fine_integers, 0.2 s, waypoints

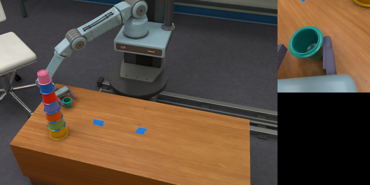R 575 -292 420, 48 83 -29, 86 -50 0, 72. Base. Camera 1643 444 1582, -73 -19 -66, -26 97 0
57452,-29155,41982,-18526,-10636,-13680,7194,0,0,0

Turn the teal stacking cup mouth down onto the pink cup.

57494,-28828,41855,-18539,-10643,-13675,7193,-8,-27,0
